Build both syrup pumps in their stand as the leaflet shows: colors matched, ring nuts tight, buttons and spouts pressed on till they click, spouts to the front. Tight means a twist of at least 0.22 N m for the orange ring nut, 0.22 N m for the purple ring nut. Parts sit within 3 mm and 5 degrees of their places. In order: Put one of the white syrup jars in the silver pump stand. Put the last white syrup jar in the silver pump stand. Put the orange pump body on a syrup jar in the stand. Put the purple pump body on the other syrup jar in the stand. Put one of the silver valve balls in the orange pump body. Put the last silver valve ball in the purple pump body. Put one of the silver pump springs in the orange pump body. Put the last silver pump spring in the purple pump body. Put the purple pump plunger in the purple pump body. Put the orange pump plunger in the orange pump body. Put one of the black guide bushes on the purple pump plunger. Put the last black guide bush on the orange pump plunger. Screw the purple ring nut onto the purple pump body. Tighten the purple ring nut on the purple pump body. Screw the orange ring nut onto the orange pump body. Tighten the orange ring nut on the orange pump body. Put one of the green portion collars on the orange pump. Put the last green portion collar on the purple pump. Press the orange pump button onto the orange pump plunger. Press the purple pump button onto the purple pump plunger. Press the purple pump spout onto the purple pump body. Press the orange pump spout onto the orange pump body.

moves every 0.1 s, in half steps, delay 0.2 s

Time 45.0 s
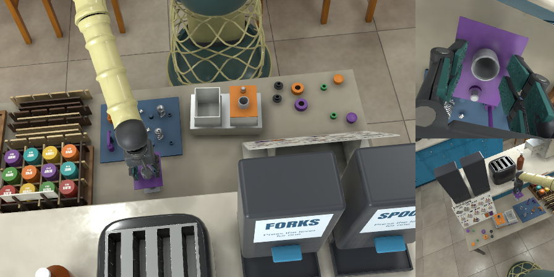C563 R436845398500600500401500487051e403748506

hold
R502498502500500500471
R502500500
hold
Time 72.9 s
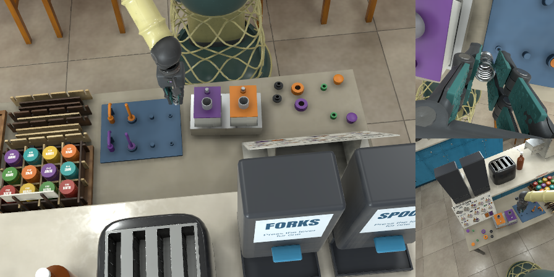C563 R461832459500600500400500501020e406710545

R590470483e556500484
R576492486e550506480
R554506490e536508482
R528508496
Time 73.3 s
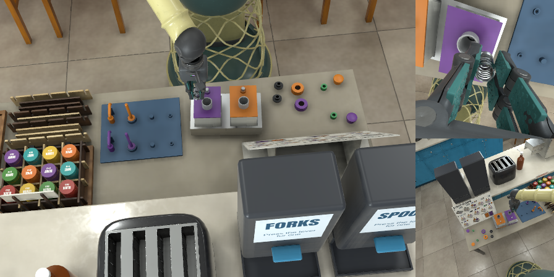C563 R479825456499600500400499501020e418709542

hold
hold
hold
R498512500
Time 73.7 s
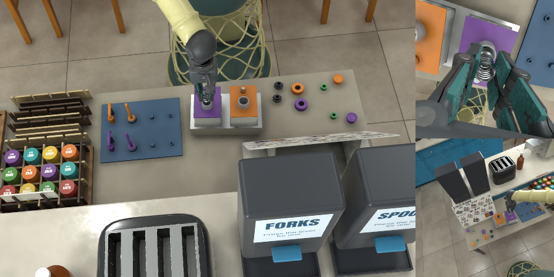C563 R482826455500600500400500501020e420710540

R498522500
R498526500
R500528500
R502532500
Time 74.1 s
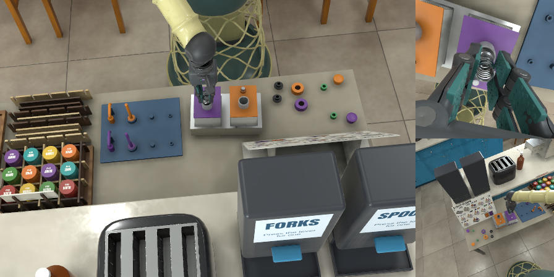C563 R482830455500600500400500501020e420711539

R502532500500500500514
R500520500
hold
hold
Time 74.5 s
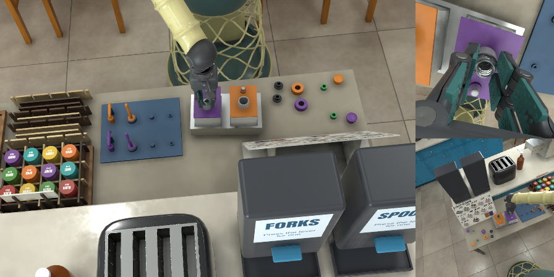C563 R482836455500600500400500501034e422713536

hold
hold
R472484488
R440470474e452500506
R416478465e440506502
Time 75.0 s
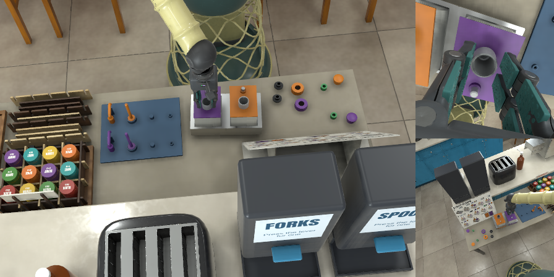C563 R481836455500600500400500501034e420712537

R404494459500500500490e440514496
R404504457e440518492
R402508459e444520490
R400508459e446522492
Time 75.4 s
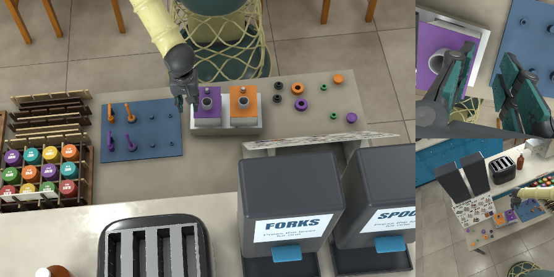C563 R462832447500600500400500501023e407715536

R402508459e448524492
R404508457e450526490
R404508459e452526490
R406508461e456526490
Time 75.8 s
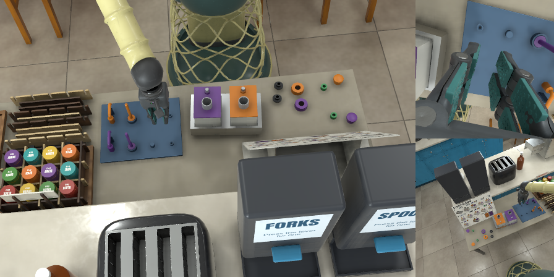C563 R441834437501600500400501501024e394721534

R414506463e462526492
R436506472e474520494
R458504482e484512496
R482500490e492504498
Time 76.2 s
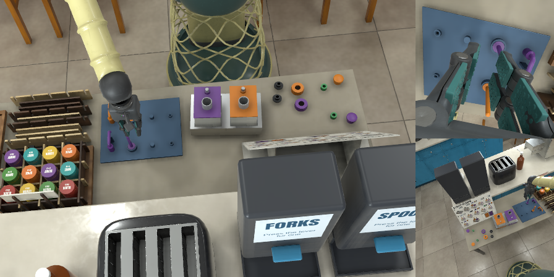C563 R421836429501600500400501501024e386727532

R496498498
hold
hold
hold
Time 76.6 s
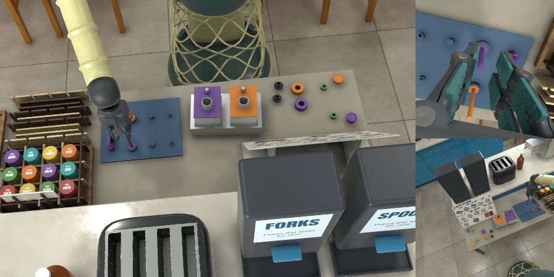C563 R416836427500600500400500501024e384727532

hold
R504536502
R504572502
R502574502
R500554502e498520482
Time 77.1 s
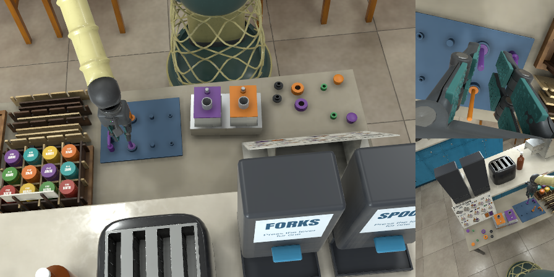C563 R417841428500600500400500501024e385729529

R502524502e496512492
hold
hold
R500500500500500500476
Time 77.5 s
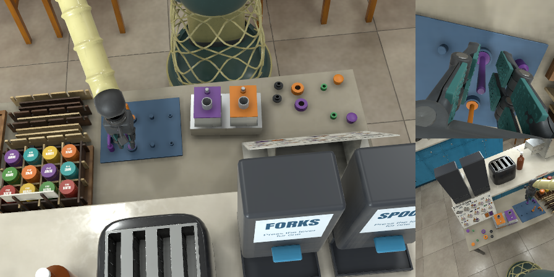C563 R417851428500600500400500501024e385732527

hold
hold
hold
hold
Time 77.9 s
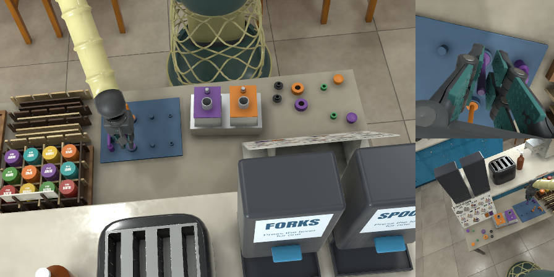C563 R417851428500600500400500501009e385732527

hold
R504468502
R514438506
R546430520
R576442530e534462524
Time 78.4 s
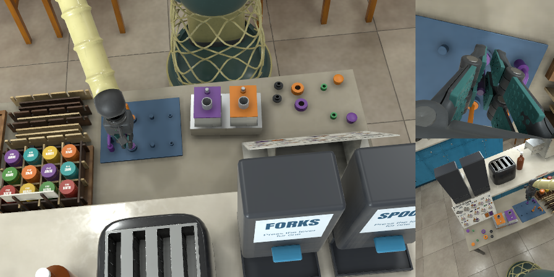C563 R418847428501600500400501501008e386729529

R588450531e540464520
R588450531e540464520
R586450534e540466520
R588448533e542468522
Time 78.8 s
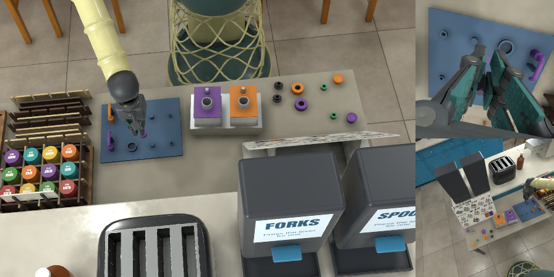C563 R434834434500600500400500501008e394721534

R588450533e544472522
R586450533e544472522
R586450531e542474520
R588452531e544476518
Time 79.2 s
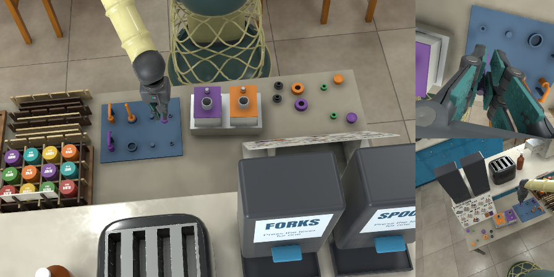C563 R453823441500600500400500501008e404714539

R592466533e548480514
R590482533e550484510
R574498528e542490504
R552508520e528496500
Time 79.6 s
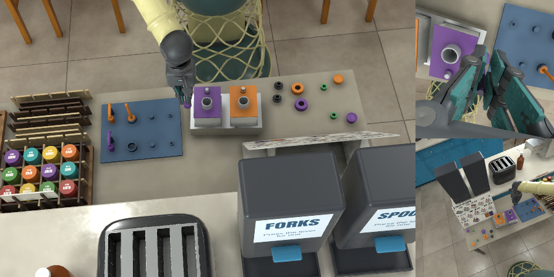C563 R473814448500600500400500501008e415709542

R524508510e512500498
hold
R500500500
hold
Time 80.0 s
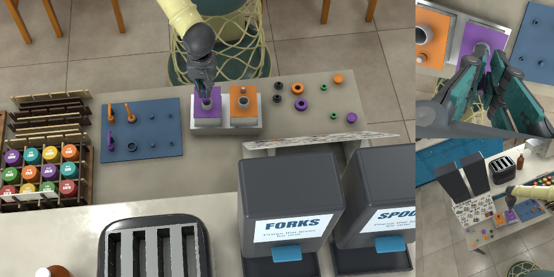C563 R482815451500600500400500501008e419708542

R502502500
R502510500
R502522500
R502534500
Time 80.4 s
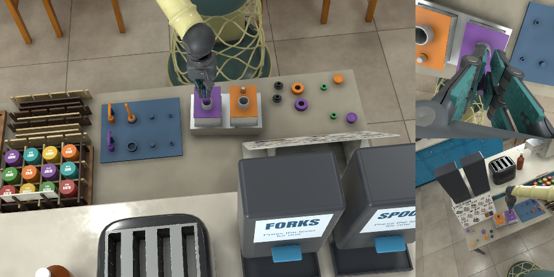C563 R482815451500600500400500501008e420709542

R502540500
R502540500
R500536500
R500528500
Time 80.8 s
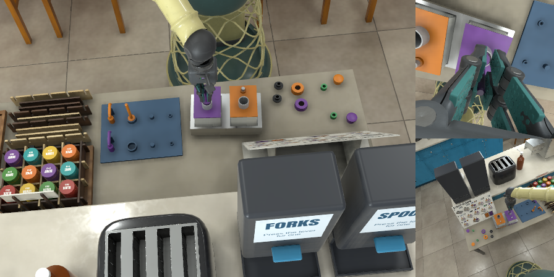C563 R482823451500600500400500501008e421711539

R500518500
R500508502
hold
hold
